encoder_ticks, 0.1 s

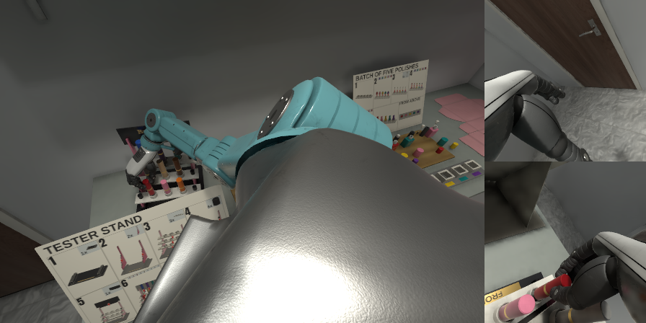R joints 29 24 11 55 55 -81 -86, 485 -378 139, 6 2 -100, 50 86 4, 11, tips 15 35 124, 21 62 126, 4 60 125. L joints 75 43 -36 119 61 -115 51, 443 235 552, 0 0 -100, -100 0 0, 96, tips 15 12 123, 21 -106 124, 4 -106 125. Torso joints 496. Base. Head -71 50. Camera 47 -73 750, 21 -61 -76, -95 -32 0
2375,2323,2169,2676,2675,1125,1068,11,15,35,124,21,62,126,4,60,125,2897,2540,1644,3404,2745,737,2629,96,15,12,123,21,-106,124,4,-106,125,496,0,0,2048,1240,2612

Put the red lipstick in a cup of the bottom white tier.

2377,2323,2168,2663,2675,1133,1058,0,17,49,119,20,52,122,5,54,123,2897,2540,1644,3403,2745,737,2629,96,15,12,123,21,-106,124,4,-106,125,496,0,0,2048,1240,2611
